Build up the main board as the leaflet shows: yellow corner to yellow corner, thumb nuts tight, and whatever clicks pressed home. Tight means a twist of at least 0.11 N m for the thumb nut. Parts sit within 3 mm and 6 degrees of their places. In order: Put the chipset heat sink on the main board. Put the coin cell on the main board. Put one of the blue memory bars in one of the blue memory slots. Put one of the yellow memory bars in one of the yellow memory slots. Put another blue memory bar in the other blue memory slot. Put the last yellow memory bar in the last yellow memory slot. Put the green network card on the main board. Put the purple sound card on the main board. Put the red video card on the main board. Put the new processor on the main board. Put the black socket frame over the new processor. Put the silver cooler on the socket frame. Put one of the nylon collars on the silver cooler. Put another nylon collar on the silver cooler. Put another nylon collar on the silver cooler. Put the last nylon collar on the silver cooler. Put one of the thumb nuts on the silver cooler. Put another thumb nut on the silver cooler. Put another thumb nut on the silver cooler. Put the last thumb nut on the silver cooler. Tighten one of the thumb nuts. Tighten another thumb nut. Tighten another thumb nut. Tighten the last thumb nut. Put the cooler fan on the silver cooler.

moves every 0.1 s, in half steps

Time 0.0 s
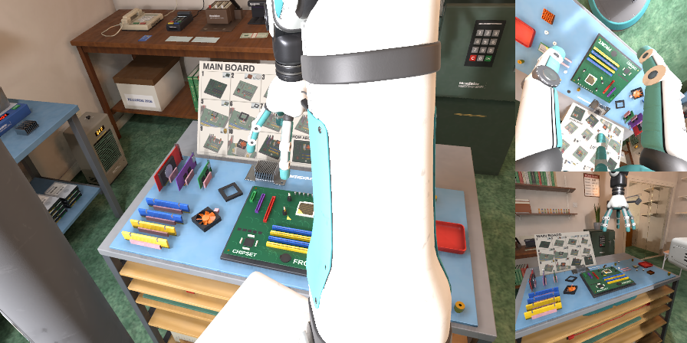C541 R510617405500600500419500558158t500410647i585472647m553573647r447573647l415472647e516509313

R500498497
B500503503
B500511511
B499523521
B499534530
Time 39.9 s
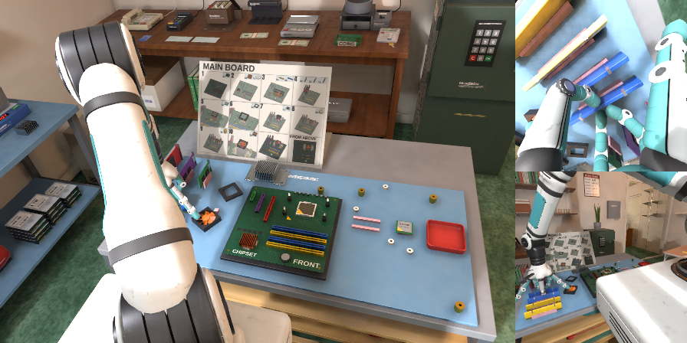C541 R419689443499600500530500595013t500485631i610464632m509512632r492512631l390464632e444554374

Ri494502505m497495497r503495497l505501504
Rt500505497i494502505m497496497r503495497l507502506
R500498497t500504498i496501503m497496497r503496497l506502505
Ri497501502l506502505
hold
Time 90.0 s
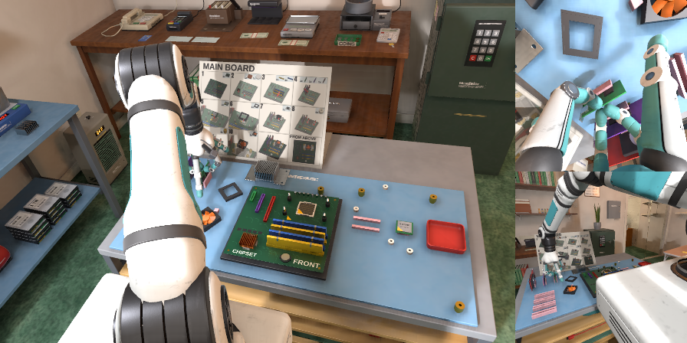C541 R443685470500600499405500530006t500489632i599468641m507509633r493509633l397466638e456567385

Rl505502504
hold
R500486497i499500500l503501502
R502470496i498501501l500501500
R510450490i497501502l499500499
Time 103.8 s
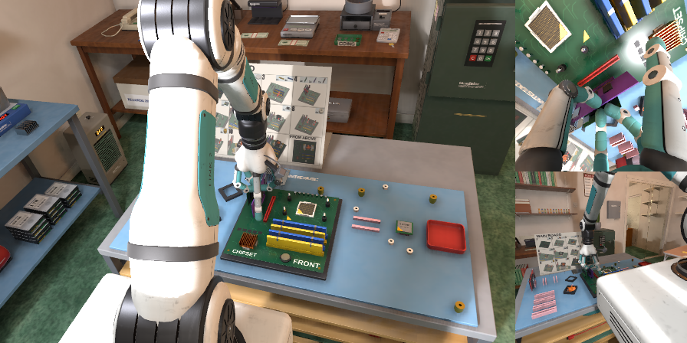C541 R485677437496600497404497529010t500487632i596469642m508510634r492511633l411471645e477542367

R502488499t500497500i503499498m502503500r499502500l496499498
R500472500t500495500i509497494m503505499r497504499l486495492
R481460509t500492500i512496491m505507499r496507499l484495491
R450460524t500492500i512496491m505507499r495507499l485495490
R423470541i509497492r496505500l488496491
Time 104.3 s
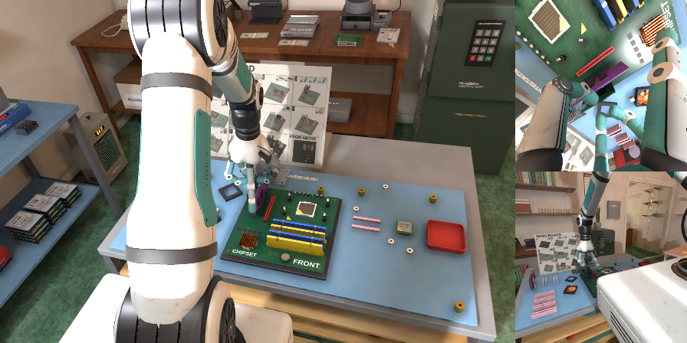C541 R480670440496600498404497529026t500478632i607465635m513517632r488517632l396466637e474540365

R404484552l492497493
R398494557502500499500i504499496
R398498557l498499498
R398498557502502499500i503499498l496499497
R398498557l496499496
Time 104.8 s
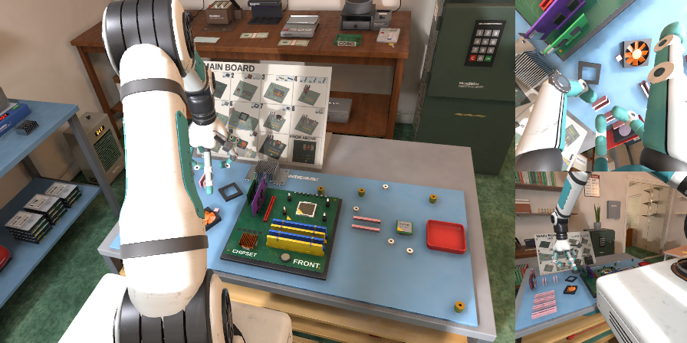C541 R452668456498600498405499530032t500476632i610464632m514520632r486519632l389464631e462548373

R397498555502500499500i503499497l498500498
R395498556503500498500
R398498554
R404502552503500500500
R420512546
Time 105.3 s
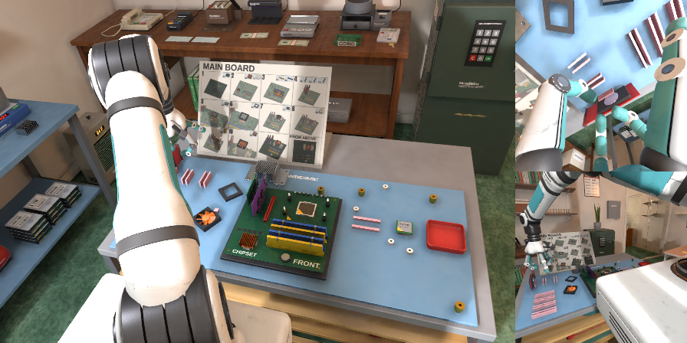C541 R424669472500600499405500530032t500476632i613463629m515520632r486519632l387464629e448564382

R439528535503500500500
R460534519
R480530507
R493518500
hold
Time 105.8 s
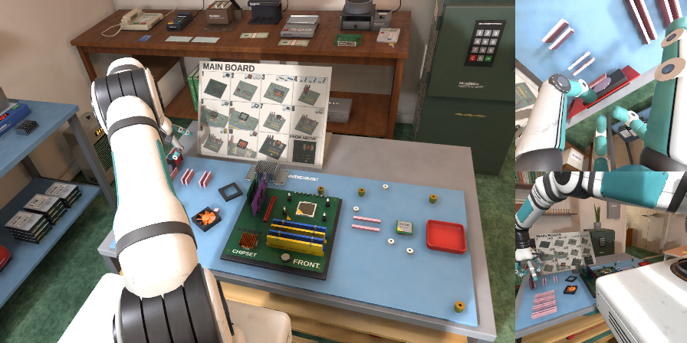C541 R414676478500600499405500530032t500476632i613463629m515520632r486519632l387464629e443577386

hold
hold
R504504495
R503512493
R503514493
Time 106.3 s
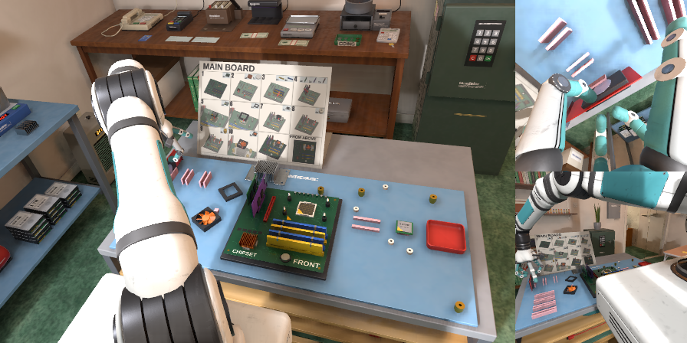C541 R414678477500600500405500530032t500476632i613463629m515520632r486519632l387464629e443577387

R501514494500498500500
R502512496
R500508497
hold
hold
Rt500502500m499499500r501499500
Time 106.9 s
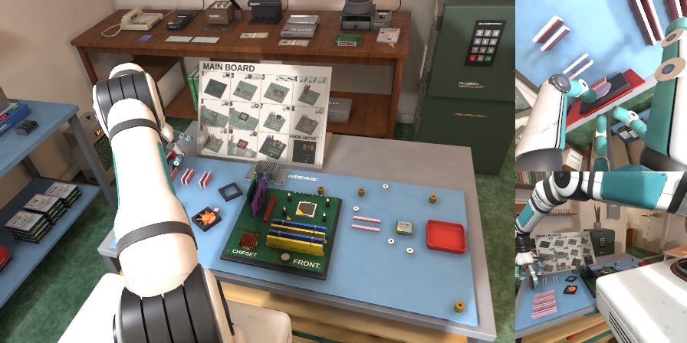C541 R414681477500600500404500529032t500476632i613463629m514520632r486519632l387464629e443579387

Rt500505500m497496500r503497500
Rt500502499i499500501m499498499r502498499l501500501
Rt500501500i500501500m500499500r501500500l500499500
Ri500501500m499500500r500500501
Rt500504498i498501502m498497498r502497498l502501502
Rt500501500i501499499m499500500r500499500l501500500
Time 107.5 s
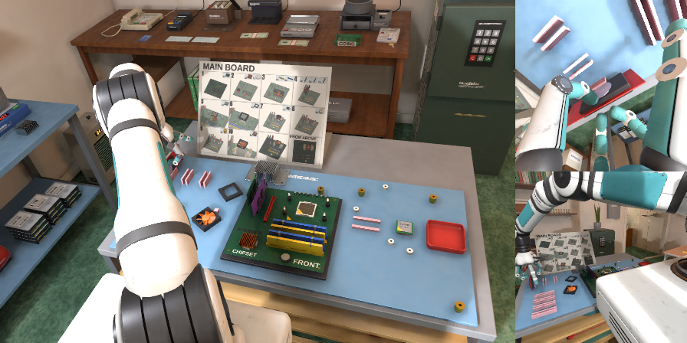C541 R414681477500600500404500529024t500480631i612464630m512516631r488516632l388464630e443579387

Ri500499500m499499499r501499499
Rt500503499i496501503m498497499r502497499l503501503
Rt500502501i500500499m499499501r501499501l498500499
Rt500504501i501500499m498497501r502497501
Rt500503501r502497501
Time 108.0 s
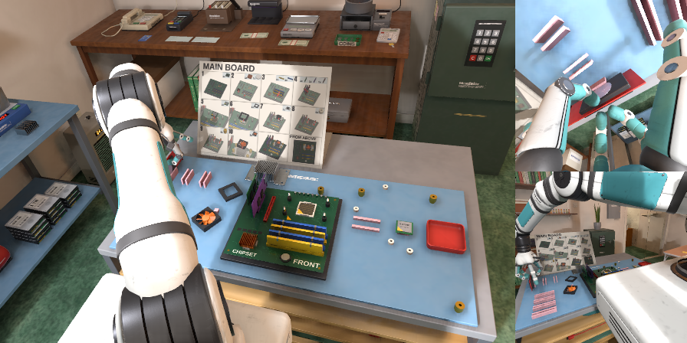C541 R414681477500600500404500529019t500483632i612464629m510515632r490514632l387464629e443579387

Rt500504501m498497501
Rt500499500m497496500r499500500
Rt500503498i499500501m499498498r501498498l501500500
Rt500506494i495502505m497496495r504495495l503501503
Rt500511492i494502505m496493493r506492494l506502505
Ri494502505l506502505
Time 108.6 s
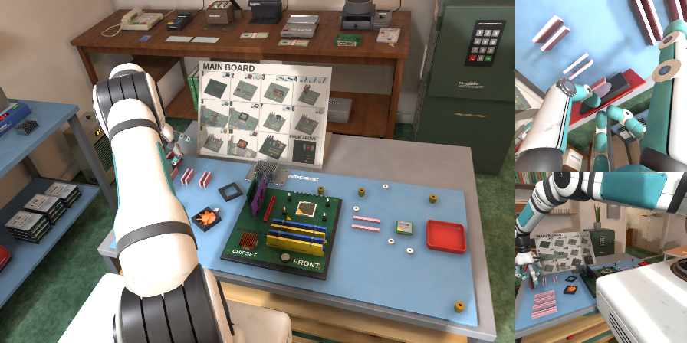C541 R414681477500600500404500529015t500485632i610464632m509513632r491513632l389464631e443579387

Ri494502505l506502505
Ri494502505r504492494l506502505
Ri494502505l506502505
Ri494502504l506502504
Ri495502503l506502504
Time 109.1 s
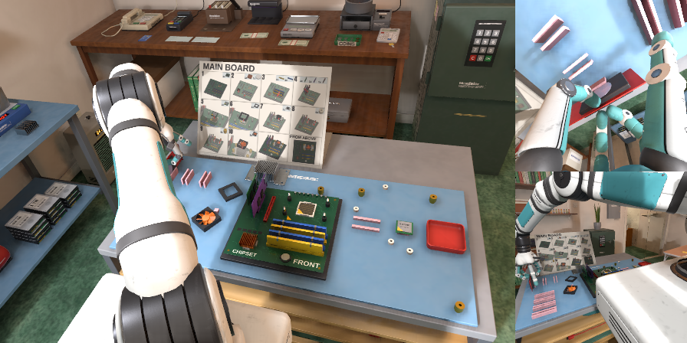C541 R414681477500600500404500529015t500485632i601467639m509513632r492513632l399467639e443579387

R502494496
R502482496i495501503r503491494l505501503
R502464496i494502503
R505438494
R516418488m497492494l503501501
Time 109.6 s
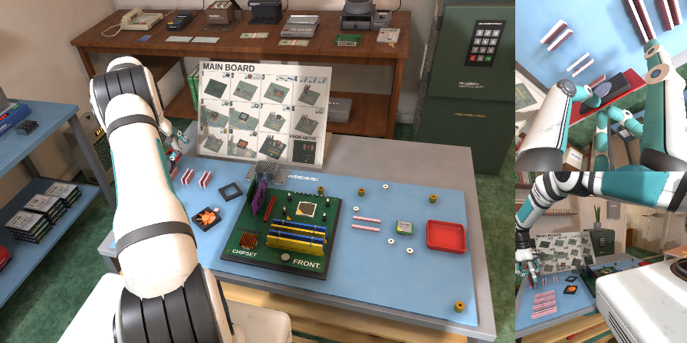C541 R414674477500600500404500529015t500485632i593470643m508514632r492513632l405469643e443574385

R542408472t500509494i496501502l502501501
R568410458
R586428448m497491494l503501501
R595448441
R600468440
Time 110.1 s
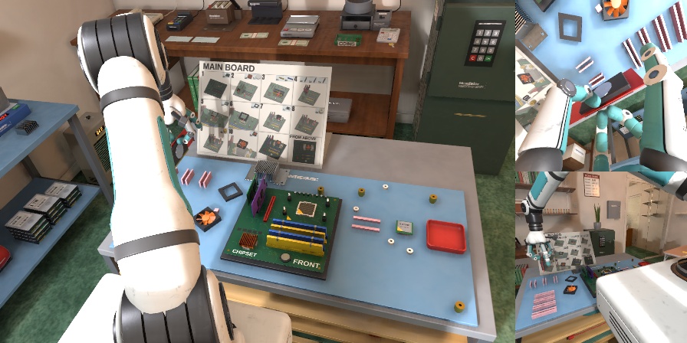C541 R432655466499600500404499529015t500485632i589471645m508513632r492513632l409471644e453550374

R601478439r502491494l502501501
R605486436
R603490435
R603494435
R603498435
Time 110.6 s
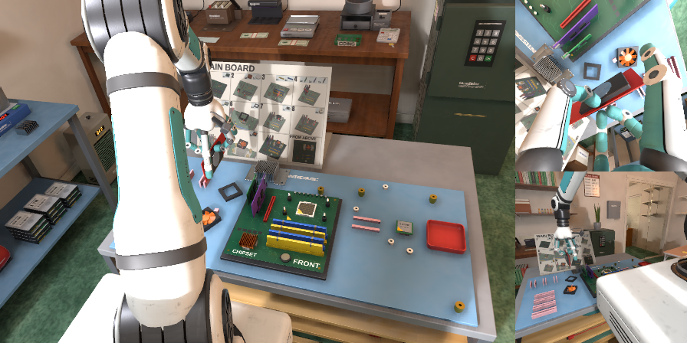C541 R460651449499600500404499529015t500485632i589471645m508513632r492513632l411471645e465536361

R603506435
R602518436
R595534441m498491494r501490494
R581550448
R556560464
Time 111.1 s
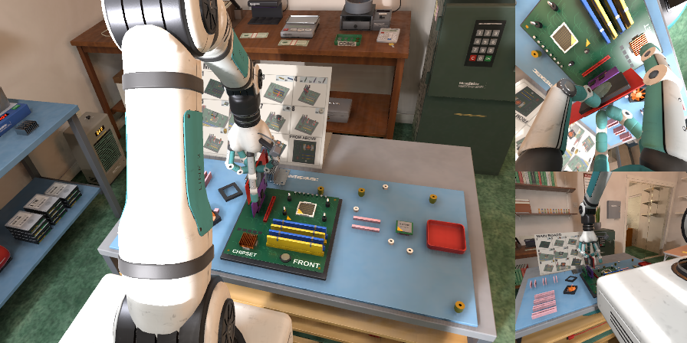C541 R486659433499600500404499529015t500485632i589471645m508513632r492513632l411471645e475532355

R531560478
R515546489
R506530495
R502514496m499490494r501490493
hold
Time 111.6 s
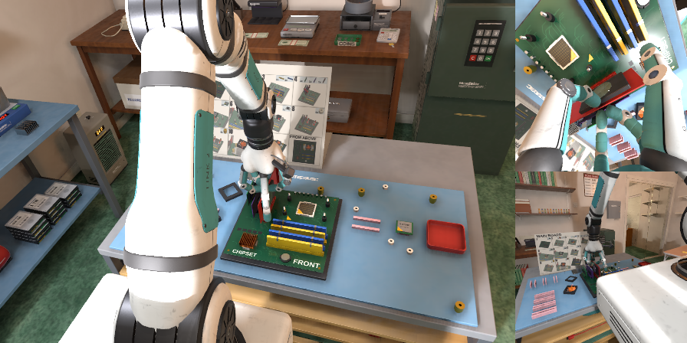C541 R491671430500600500404500529015t500485632i589471645m508513632r492513632l411471645e478535359

hold
hold
R499504496502500499500
R498510494504500499500
R499510496
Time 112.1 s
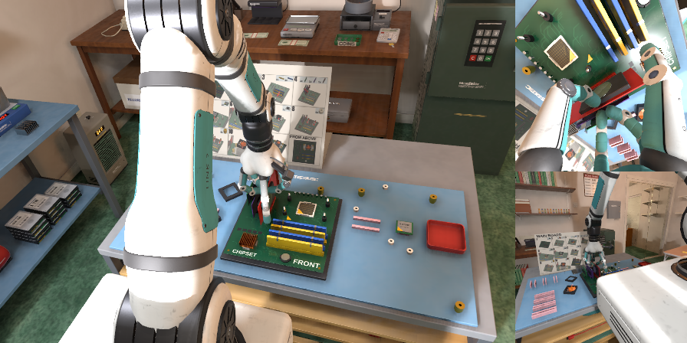C541 R490672429500600501404500529015t500485632i589471645m508513632r492513632l411471645e478535359

R500506497
R503506498m500490494r500489493
R503506498501500502500
R505506496502500503500
R505506496504500505500
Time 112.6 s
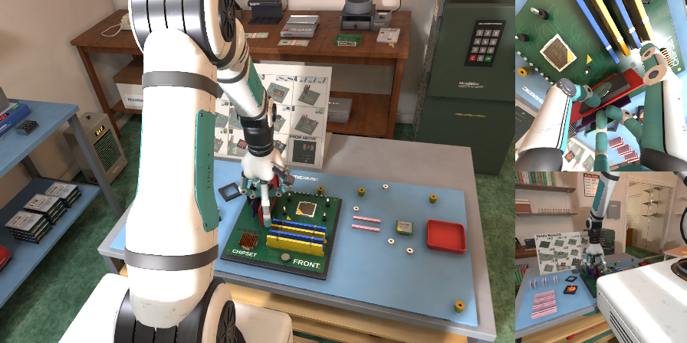C541 R490675429499600502404498529015t500485632i589471645m508513632r492513632l411471645e478536361

R504504495
R502508496
hold
Rm501490495r499489494
R502506496498500501500
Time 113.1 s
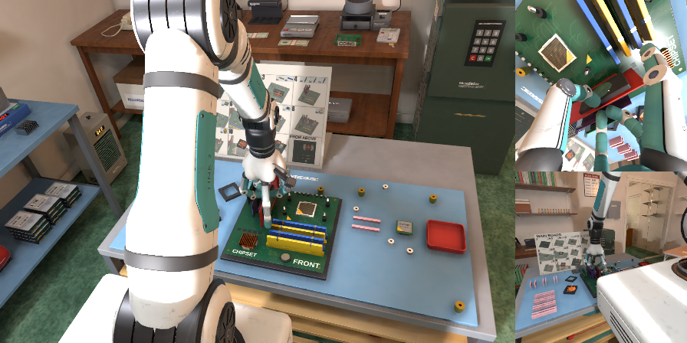C541 R490675429498600503404497529015t500485632i589471645m508513632r492513632l411471645e479537361

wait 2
R502502496t500507495m499494496r499492496
R502500496t500502499m500497499r500497499
Rt500499500m501500500r500501500
Rm501501500
Rt500499500r499501500
Rt500499500m501501500r499501500
R500498497t500497500m502502500r498502500
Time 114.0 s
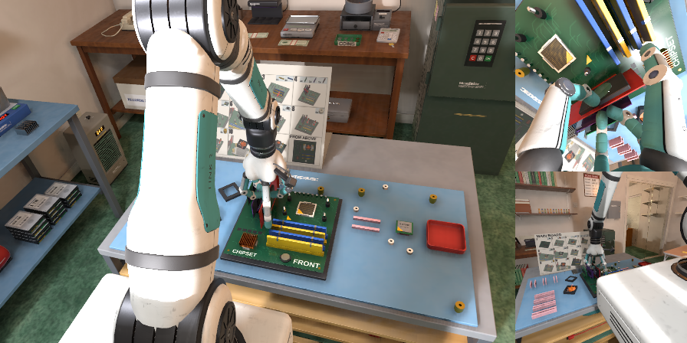C541 R491675429497600503404497529018t500483632i589471645m509514632r491514632l411471645e479537361

Rm502502500r498502500
R502488496t500497500i502500499m502502500r498502500l498499499
R503470498500498500500t500495500i512496493m504505500r496504500l488496493
R527464493500494500500t500492500i516495490m506507500r494507500l487496492
R564476483500490500500t500491501i516495490m506507501r494508501l487496492
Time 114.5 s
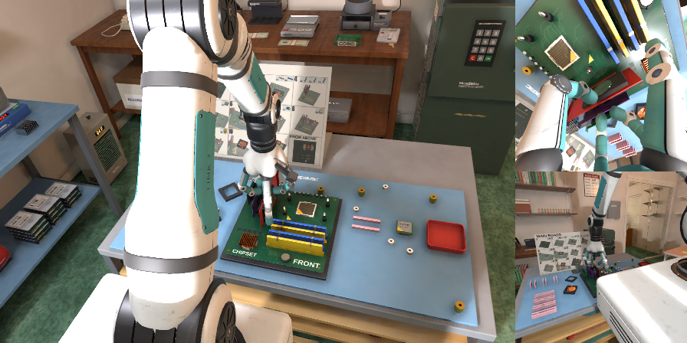C541 R493671429497600503404497527030t500477632i598468641m513519632r487518632l403469641e479534358

R600494477500484500500t500494500i512496491m504505501l489496492
R617512474499478498500i509497493l491497494
R623520472499474498500t500499500i506498495r499501500l493497494
R623520472499470498500l494498495
R623520472500468497500
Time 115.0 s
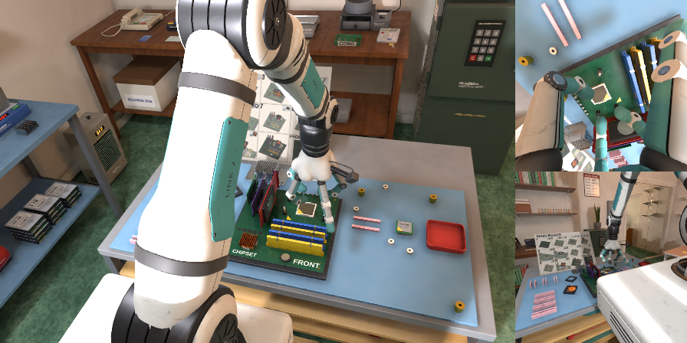C541 R523673422497600501400497506043t500470633i612464630m517524632r483524633l390464632e493538357

R623524472499468496500
R623524472499468496500
R624522474499468496500
R622520473500470497500
R614518474500474497500i500500499
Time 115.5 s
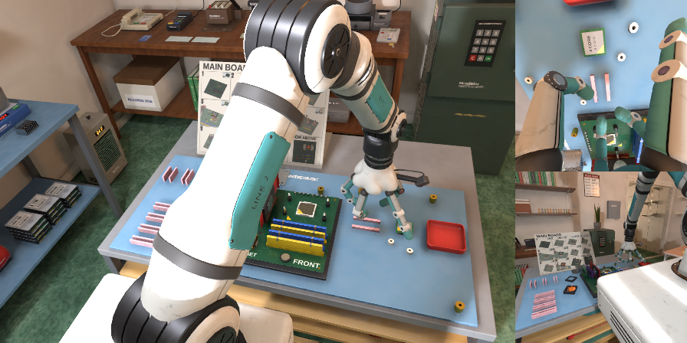C541 R557680415499600500403499476043t500470633i612464630m517524633r483524633l388463630e511547357

R598524475500478497500
R579532480500484497500
R551536485499490498500i504499496
R524532492i504499496
R508522497500498497500
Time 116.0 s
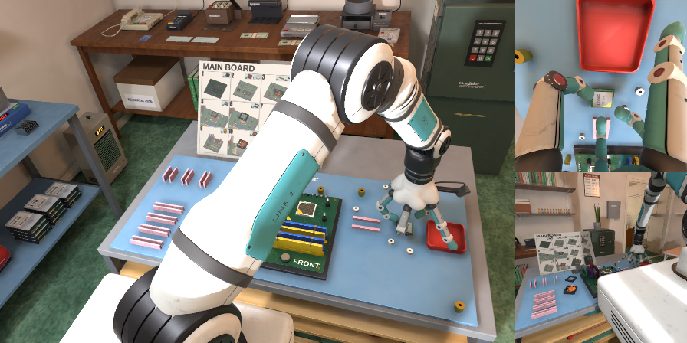C541 R576689410499600500407499463043t500470633i610464632m517524633r483524633l388463630e522558358

R499508498
hold
hold
hold
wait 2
R497498500
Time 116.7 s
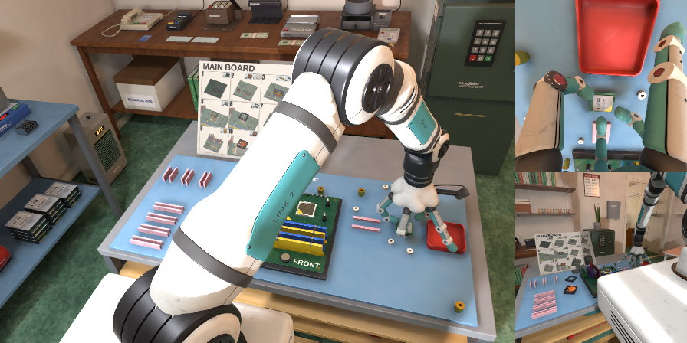C541 R576690410500600500407500463043t500470633i610465632m517524633r483524633l388463630e522558358

hold
R497498500
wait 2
R498502497
R495506496
R495508496
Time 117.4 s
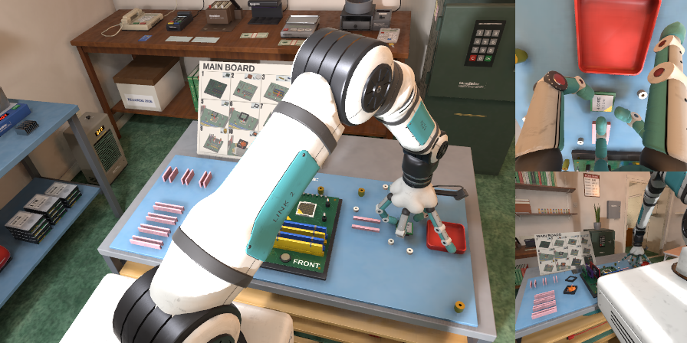C541 R575691410500600500407500463043t500470633i610465632m517524633r483524633l388463630e522558358

R498508497
R499506498
R500502500
hold
R499498498
Rt500503500i503499497m499499500r501498500
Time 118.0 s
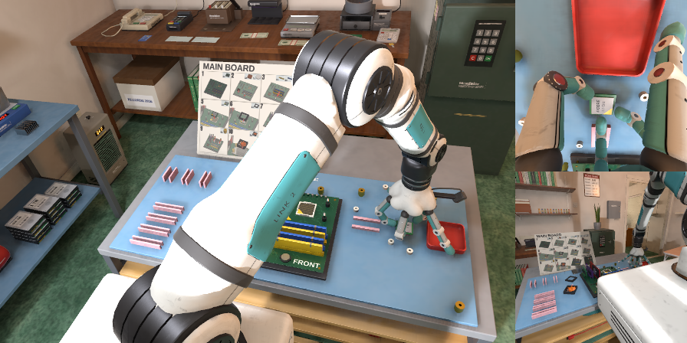C541 R575693410500600500407500463043t500470633i610465632m517524633r483524633l388463630e522559359

Rt500506500m497496500r503496500
Rr503496500
Rt500505500m497496500r503496500
Rt500505500m497496500r503496500
Rt500500499m499499499r501499499
Rt500502497i502499498m498497497r502497497l501501501
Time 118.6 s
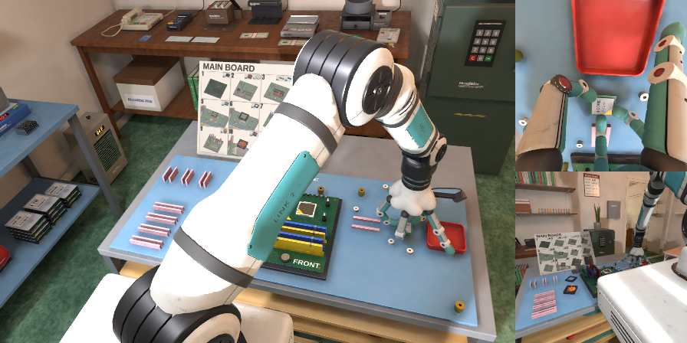C541 R575692410500600500407500463033t500476634i610465632m515520634r485520634l388463630e522559359

Rt500504495i499500501m497496496r503496496l506502505
Rt500506496i495501504
Ri494502505l506502505
Ri494502505l506502505
Ri495502504l506502505
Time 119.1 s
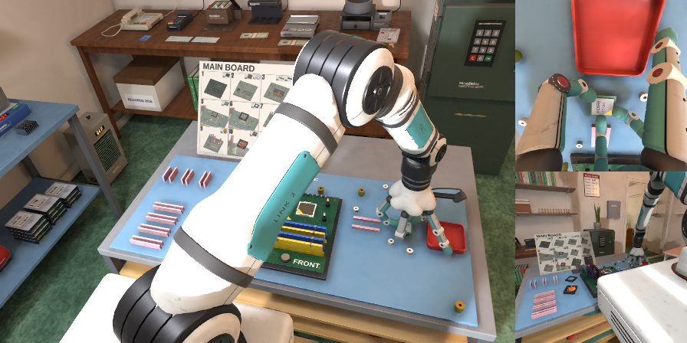C541 R575693410500600500407500463034t500476633i604466637m515520633r485520633l395466635e522559359

Ri496501503l506502504
R499496498m496496497l506502504
R497484500l507502504
R493468500l507502504
R475454506t500505497l507502504
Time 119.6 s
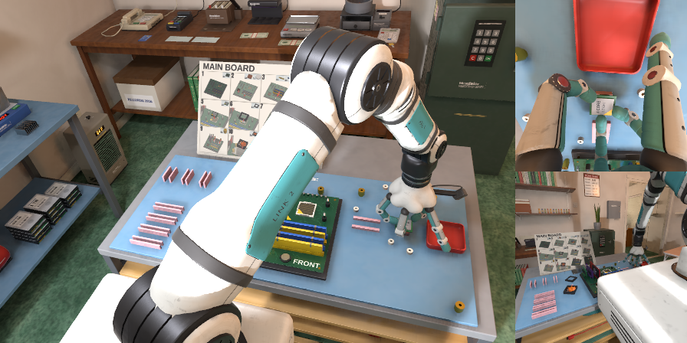C541 R575689411500600500407500463034t500476633i601467640m515520633r485520633l404469642e521557358

R451448514r503495497l506502503
R422456525498500501500
R399470531
R389482531498498501500
R387488528498498501500
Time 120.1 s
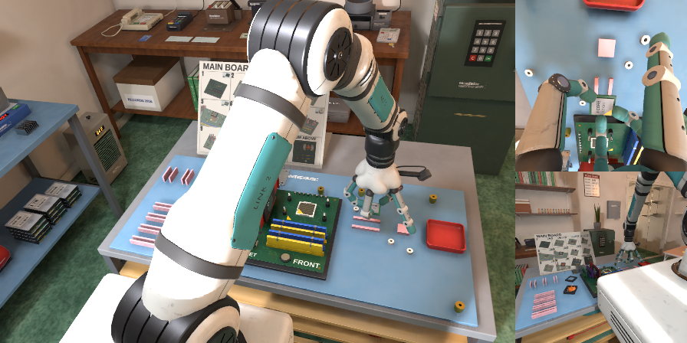C541 R553680418500600499407500462034t500476633i600467640m515520633r485520633l410471645e508547359

R386488531
R388488532500498503500
R395494532
R404502528500498503500
R425518520
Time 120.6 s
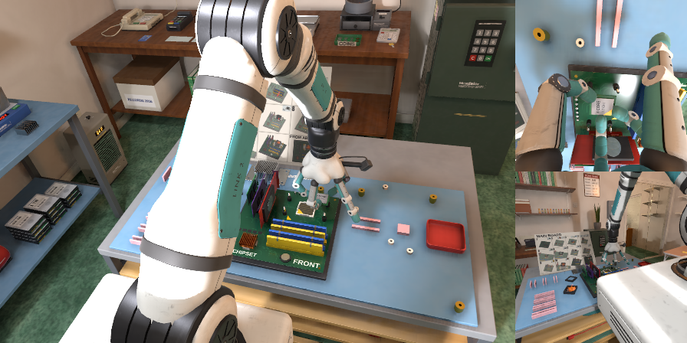C541 R523678427499600498408499461034t500476633i600467640m515520633r485520633l410471645e494543363

R449530512
R474530504
R493524500
hold
R503502498
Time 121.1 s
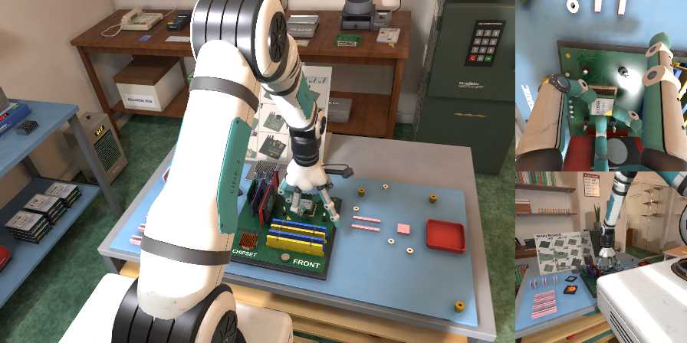C541 R516685428499600498408498461034t500476633i600467640m515520633r485520633l410471645e492546367

R502498499500500500500
hold
hold
R502504496
R502510496
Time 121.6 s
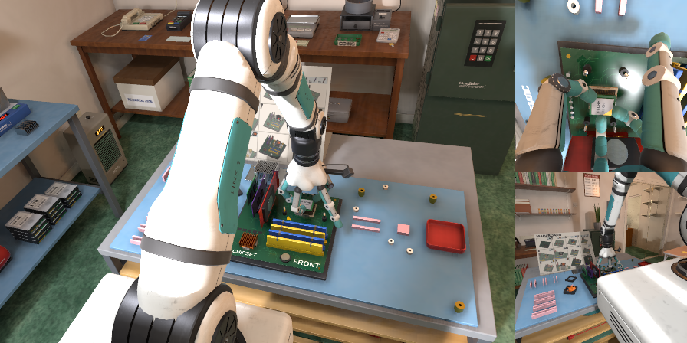C541 R516686428499600498408498461034t500476633i600467640m515520633r485520633l410471645e492546367

R502510496
R503508498
R502506499
R500504497
R500504497
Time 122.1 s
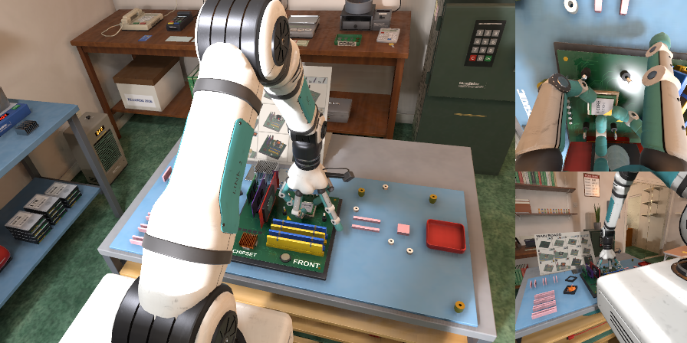C541 R516688428499600498408498461034t500476633i600467640m515520633r485520633l410471645e493548369

hold
hold
Rt500504498m497497498r503496498l501500500
Rt500501499m499499499r501499499
Rt500499500m500501500r500501500l499500500
Rl499500500
Rt500498500m501501500r499501500
Rm501501500r499501500
Rt500497500m502502500r498502500
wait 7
R500500497
hold
hold
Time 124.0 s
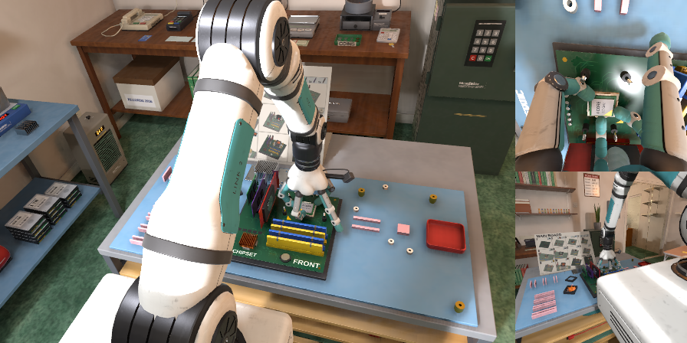C541 R516689428499600498408498461040t500472632i600467640m517523633r483523633l410471645e493548369

R503482498
R503464498
R502444496503500500500i505498496l491497495
R499432496l486495491
R499432496502500499500l485495490
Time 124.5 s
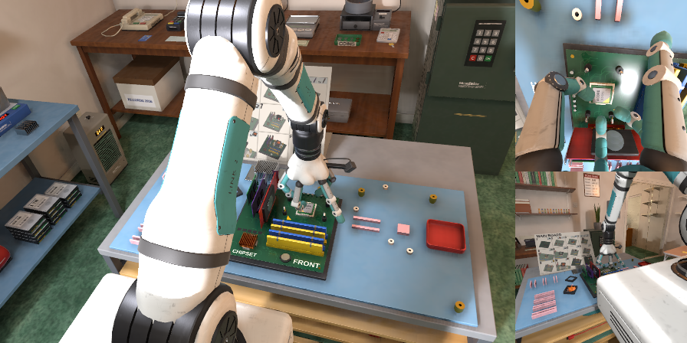C541 R517678428499600499408498461041t500472632i602466638m517523633r483523633l403469641e491542363

R499440496i509498493l486496490
R500452497502500499500i508498493l490497492
R502464499
R502480499i506498494l496499497
Ri506498494l498499498
